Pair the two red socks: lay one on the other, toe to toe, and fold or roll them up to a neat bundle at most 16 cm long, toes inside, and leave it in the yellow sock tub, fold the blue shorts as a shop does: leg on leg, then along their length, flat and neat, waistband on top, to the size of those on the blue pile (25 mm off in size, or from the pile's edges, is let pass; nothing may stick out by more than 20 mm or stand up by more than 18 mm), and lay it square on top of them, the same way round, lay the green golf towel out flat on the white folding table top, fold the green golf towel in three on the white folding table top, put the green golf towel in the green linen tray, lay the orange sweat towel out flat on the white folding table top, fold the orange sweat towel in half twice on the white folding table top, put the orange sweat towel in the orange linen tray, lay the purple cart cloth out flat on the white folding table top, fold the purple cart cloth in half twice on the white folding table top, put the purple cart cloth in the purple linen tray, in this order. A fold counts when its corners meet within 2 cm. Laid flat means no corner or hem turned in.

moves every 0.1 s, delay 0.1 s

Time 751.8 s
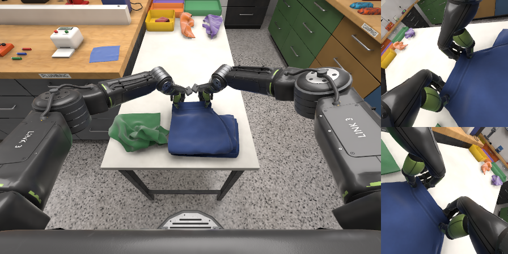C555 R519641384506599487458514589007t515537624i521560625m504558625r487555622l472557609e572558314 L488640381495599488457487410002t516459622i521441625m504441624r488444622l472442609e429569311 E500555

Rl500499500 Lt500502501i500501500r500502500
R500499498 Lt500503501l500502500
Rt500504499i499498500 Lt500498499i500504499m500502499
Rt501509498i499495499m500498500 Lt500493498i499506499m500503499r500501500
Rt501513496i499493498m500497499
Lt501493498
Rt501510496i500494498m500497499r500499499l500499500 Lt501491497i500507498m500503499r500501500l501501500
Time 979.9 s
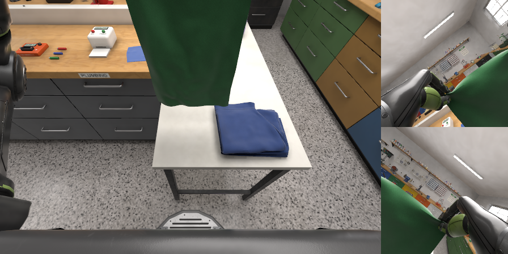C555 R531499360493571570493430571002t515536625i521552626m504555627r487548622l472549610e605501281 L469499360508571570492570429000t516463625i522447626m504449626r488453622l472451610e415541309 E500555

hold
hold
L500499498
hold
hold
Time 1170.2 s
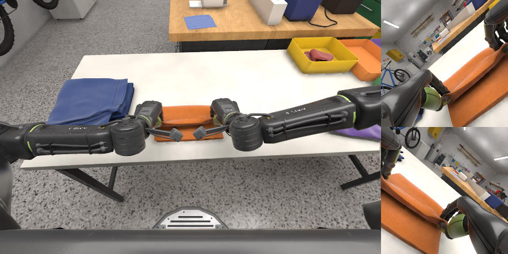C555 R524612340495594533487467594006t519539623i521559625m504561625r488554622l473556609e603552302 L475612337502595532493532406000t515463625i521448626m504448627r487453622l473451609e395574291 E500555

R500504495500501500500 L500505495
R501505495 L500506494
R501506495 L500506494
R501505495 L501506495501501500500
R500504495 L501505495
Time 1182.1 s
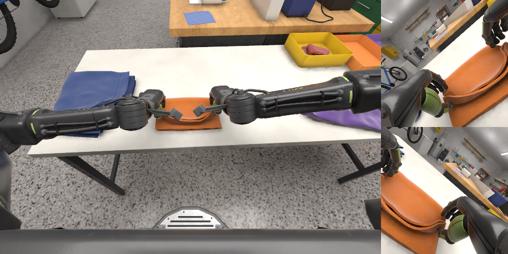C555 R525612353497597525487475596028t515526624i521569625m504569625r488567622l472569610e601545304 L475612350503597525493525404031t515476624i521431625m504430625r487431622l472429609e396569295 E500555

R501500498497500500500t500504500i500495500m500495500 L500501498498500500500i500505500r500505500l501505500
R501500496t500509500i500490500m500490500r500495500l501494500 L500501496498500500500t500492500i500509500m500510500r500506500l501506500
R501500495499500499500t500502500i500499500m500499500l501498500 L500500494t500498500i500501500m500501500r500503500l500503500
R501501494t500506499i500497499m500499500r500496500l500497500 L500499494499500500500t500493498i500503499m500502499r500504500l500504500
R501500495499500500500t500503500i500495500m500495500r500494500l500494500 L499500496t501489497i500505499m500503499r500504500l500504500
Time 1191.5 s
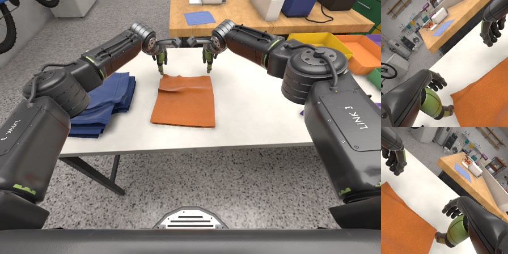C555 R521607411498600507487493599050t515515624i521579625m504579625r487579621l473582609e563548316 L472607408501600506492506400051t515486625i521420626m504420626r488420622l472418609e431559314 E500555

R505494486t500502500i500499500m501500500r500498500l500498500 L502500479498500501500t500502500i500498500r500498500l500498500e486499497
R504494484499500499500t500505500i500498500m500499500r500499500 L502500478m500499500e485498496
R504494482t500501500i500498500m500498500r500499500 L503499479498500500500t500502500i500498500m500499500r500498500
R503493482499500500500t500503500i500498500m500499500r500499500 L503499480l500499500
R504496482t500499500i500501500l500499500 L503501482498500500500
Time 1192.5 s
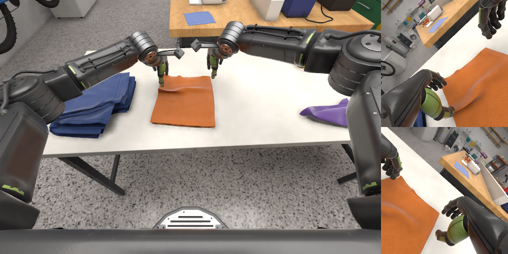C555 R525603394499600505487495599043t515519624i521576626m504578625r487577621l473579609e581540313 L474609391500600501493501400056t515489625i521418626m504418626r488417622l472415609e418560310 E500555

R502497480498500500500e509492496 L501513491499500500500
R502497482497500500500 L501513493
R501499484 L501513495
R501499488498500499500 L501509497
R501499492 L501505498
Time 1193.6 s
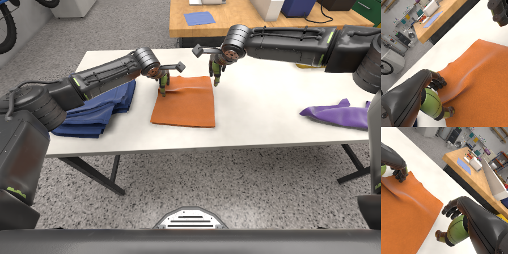C555 R526602382500600500487500599043t515518624i521575625m504576625r487576621l473578609e587536310 L475618386500600500493500400056t515489625i521418626m504418626r488417622l472415609e417565308 E500555

hold
L499499500
R499499500
hold
R500499499
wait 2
L501500499
hold
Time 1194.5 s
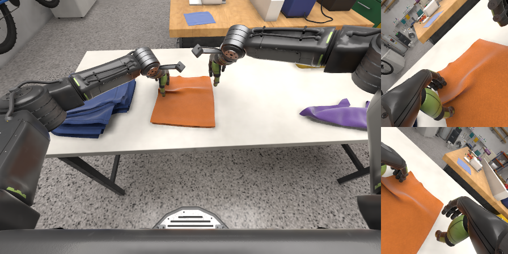C555 R526602383500600500487500599043t515518624i521575625m504576625r487576621l473578609e587536310 L474618387500600500493500400056t515489625i521418626m504418626r488417622l472415609e417565308 E500555

L500501499
L499501499
L499501499
L500501499
hold
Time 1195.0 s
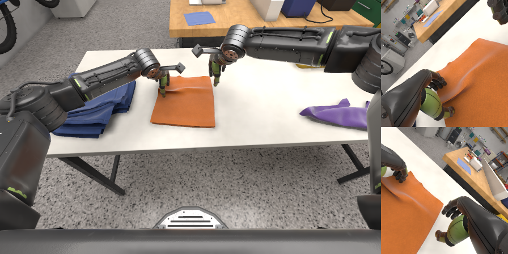C555 R526602383500600500487500599043t515518624i521575625m504576625r487576621l473578609e587536310 L474619387500600500493500400056t515489625i521418626m504418626r488417622l472415609e417565308 E500555

L500501499t500503500i500498500m500497500r500498500l500498500
L500501501i500497500m500496500
L500500502t500506500i500494500m500493500r500495500l501498500
L500500502t501506500i500494500m500493500
L500500502t501508499i500492499m500491499r500495500l500496499
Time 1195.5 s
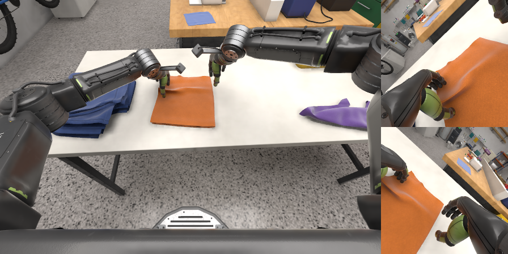C555 R526602383500600500487500599043t515518624i521575625m504576625r487576621l473578609e587536310 L474620388500600500493500400062t515492625i521414626m504415625r488414622l472413609e418566309 E500555

L501500502t500507499i500493499m500492499
L501500502t500509499i500492499m500491499r500495500l500495499
L500500502t500508499m500493500
L500500501t500509499i500493499m500492500r500495500l500496499
L500500501i499495500l500497499
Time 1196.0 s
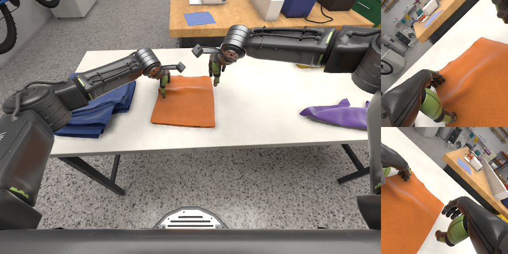C555 R526602383500600500487500599043t515518624i521575625m504576625r487576621l473578609e587536310 L475620389500600500493500400082t515502624i521405625m504404624r487407622l472407608e419566309 E500555

L500500502t500508500i499493500m500493501r500495500l500495498
L500500503r500497500
L500500502t501506499i500495499m500491500r500495500l500496498
L500501502i500498500
L500501502t501505498i501499500m500490499r500495500l500496498
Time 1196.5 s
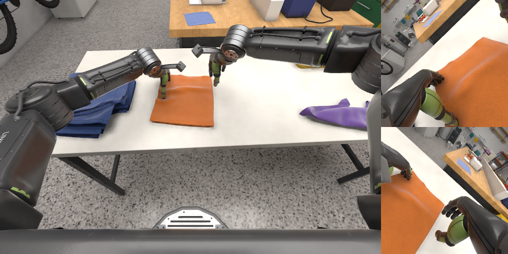C555 R526602383500600500487500599043t515518624i521575625m504576625r487576621l473578609e587536310 L475620391500600500493500400096t515510623i520396624m504399625r487401622l472402605e420566310 E500555

L500500502t500503499i501502501
L500500502t500502499
Lt500499500i500503501m499495500
Lt500498501m499496500
L500500499t501496501m499497500
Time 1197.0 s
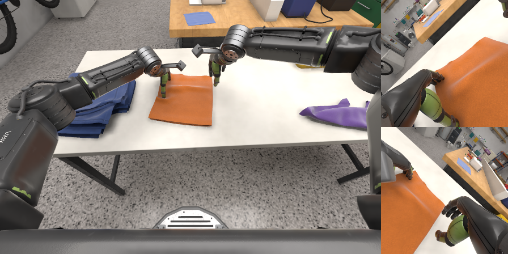C555 R526602383500600500487500599043t515518624i521575625m504576625r487576621l473578609e587536310 L475620392500600500493500400096t515512622i521397625m504394625r487397622l472398604e421566310 E500555

Lt501495501i500502501m499498499
Lt501495501m499499500
L500500499499500500500t500495501m499500500
hold
Lm500501500
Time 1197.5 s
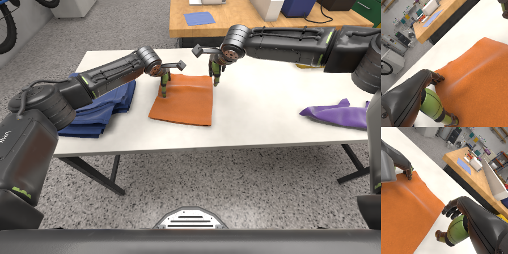C555 R526602383500600500487500599043t515518624i521575625m504576625r487576621l473578609e587536310 L475620392500600500492500400096t516507624i521398625m504394625r487397622l472398604e421566310 E500555

Lm500502500
L499499499t500497501i501502501m500503500r500501500l500501501
R499499496 L499494499m500504500
R499500492500501500500 L499487499i500503500m500506500r500503500l500502501
R498501488500502501500 L500481498t500494501i500499500m500501500r500504500l500503501
R496501484501503501500 L500477496t500490501i500501500m500501500r500504500l500503501
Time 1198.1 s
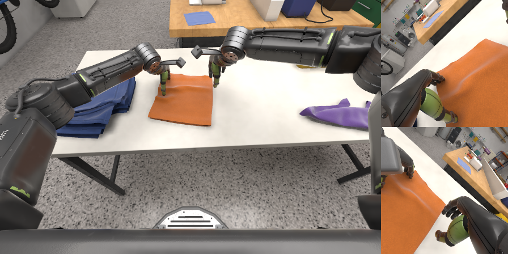C555 R525602380500600500488500599043t515518624i521575625m504576625r487576621l473578609e588536310 L475617392500600500493500400088t516504625i521401626m504399625r487399622l472400604e421565310 E500555

R495501481501503500500 L499479491500501501500t500486501i500503501m500502501r500503500l500502501
R494501479500503500500e499495499 L497484485500502501500t499499499i500510499m500512500r500504500l500503502
R493501478499504500500 L495487478499503500500t499501499i500510499r500505500l500507503
R493501477499504500500 L493488471499504499500t499497499m500512500r500510500l500506503e477495490
R493501476500503500500 L493489467500505500500t500498499i500503499m500505500r500512500l500508502e474494487
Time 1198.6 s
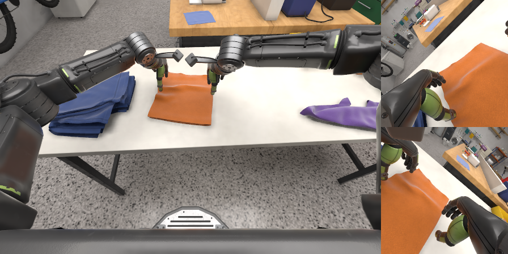C555 R522603370499600500495500600043t515518624i521575625m504576625r487576621l473578609e589533309 L473607384500600499489499401071t515496625i521410625m504410625r488406622l472407608e415561308 E500555

R493501476500503500500 L493492464500505500500t500492500i500506500m500505500r500512500l500509501e474497486
R494502475500503499500 L494495464499505500500t500497500i500506500m500505500r500505500l500507501e476499485
R494502474500503500500 L494496466499505500500t500496500i500506500m500505500r500505500l500505500
R493504473500503500500 L495499468500505500500t500497500i500505500m500505500r500505500l500505500
R494507473499503500500 L497503470499505500500t500496500i500505500m500505500
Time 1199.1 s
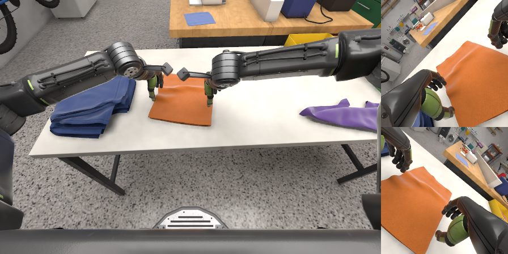C555 R519605357499600501501499600043t515518624i521575625m504576625r487576621l473578609e589533309 L470605366500600500480500402056t515489624i521418625m504418625r488419622l472417609e401560301 E500555

R495506475499503500500 L498504474499504500500t500496500i500505500m500505500r500504500l500504500
R497506478500503500500 L498505479499503500500t500496500i500505500m500505500
R498504483 L499505484500502500500t500496500
R499503488 L500503489500502500500m500501500
R499501494 L500501494
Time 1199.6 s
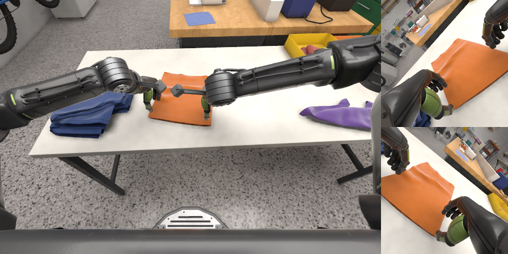C555 R516608345499600501505499600043t515518624i521575625m504576625r487576621l473578609e588535310 L469608354500600500474499404043t515483624i521425625m504425625r488424622l472422609e394562294 E500555

Lt500496500i500502500m500501500
Lt500499500i500500501m500501500
R501499499500501500500
Li500499500
Lt500501500m500499500
R501499500 L501498500
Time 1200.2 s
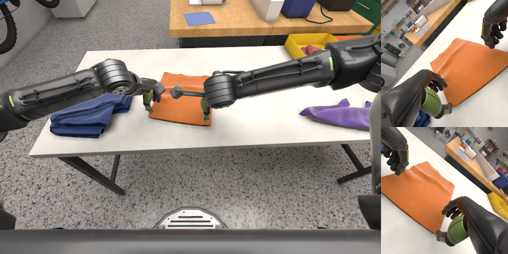C555 R516609345500600501506499600043t515518624i521575625m504576625r487576621l473578609e587535310 L468608353500600499473499404041t515481624i521425626m504425625r488424622l472422609e394562294 E500555

R501497507500499500500 L501497506500499500500
R502494515500498500500 L502495513500498500500t500501500i500499500
R502492524500498500500e499494499 L503492519500498500500
R503490530499497500500t500499500i500501500m500501500r500501500l500501500 L504491524501497500500r500499500l500499500e512494512
R503490535500497500500 L503492528501497500500
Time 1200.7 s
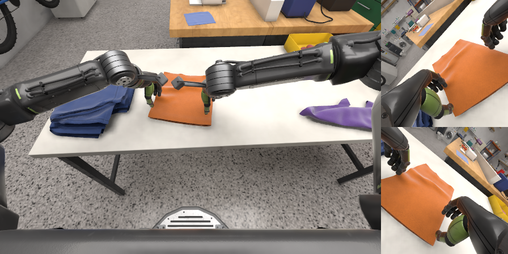C555 R517606353500600500503500600043t515518624i521575625m504576625r487576621l473578609e587534310 L469605360500600499476499403043t515482624i521424625m504424625r488424622l472422609e396561297 E500555

R504491538500497500500 L504492531501497500500
R505495538500496500500 L504495531500496500500
R505496538501496500500 L504496532501496500500
R504498538501496500500e488505505 L505498532501497500500
R504500538501496500500 L505500532501497500500
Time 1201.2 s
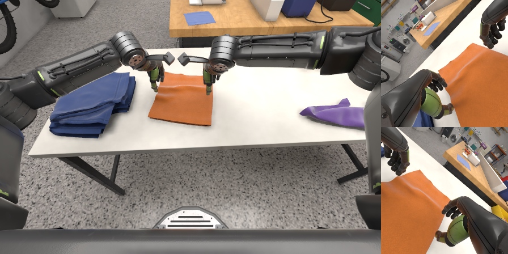C555 R519603374500600499496501600044t515517624i521576625m504577625r487577621l472579609e585535311 L471603378500600499482499402043t515482624i521424625m504424625r488423622l472421609e406559304 E500555

R505503538501496500500 L505503532501496500500
R505505537501496500500 L505504531501496500500e527498513
R505506534501497500500 L505505528501497500500
R503505528501497500500 L503505524501498500500
R502504519 L502505517501498500500
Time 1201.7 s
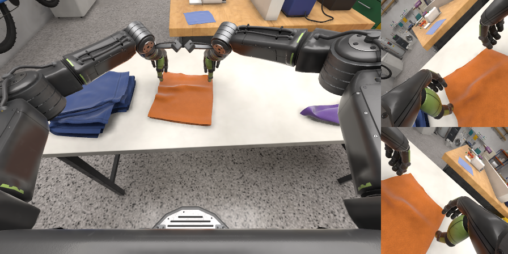C555 R521605394501600499489501599044t515517624i521576625m504577625r487577621l472579609e576540314 L473605395500600499488499401043t515482624i521424625m504424625r488423622l472421609e420558311 E500555

R502503511500499500500 L502503510
R501501505 L501501504
L501499500
hold
R500499499501500500500
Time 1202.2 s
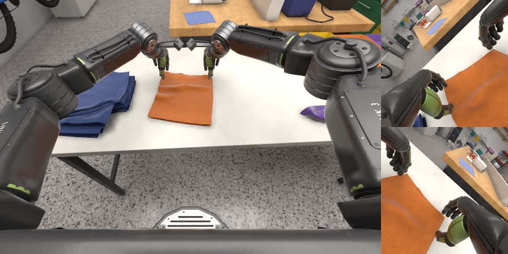C555 R522607399501600499487501599044t515517624i521576625m504577625r487577621l472579609e571544315 L474607399500600500490500401043t515482624i521424625m504424625r488423622l472421609e426559313 E500555

hold
B500501499
B504508493
B510522482
R498499500 B517535470
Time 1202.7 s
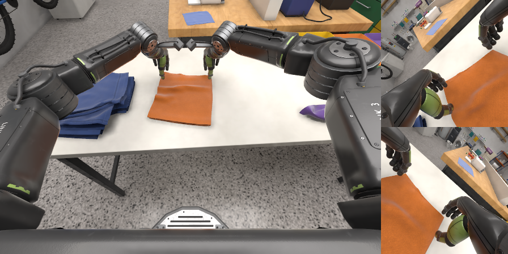C555 R521607400500600500487500599044t515517624i521576625m504577625r487577621l472579609e570544316 L473606400500600500490500401043t515482624i521424625m504424625r488423622l472421609e425559312 E500555

B522543463
B523546461
B520542464
B515532472
B509518484
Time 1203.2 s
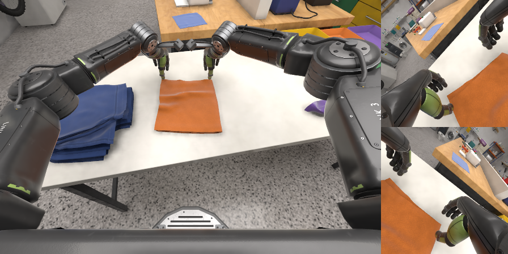C555 R522607399501600500487501599044t515517624i521576625m504577625r487577621l472579609e574544315 L475607399501600500490500401043t515482624i521424625m504424625r488423622l472421609e429559310 E500555

hold
hold
hold
hold
hold
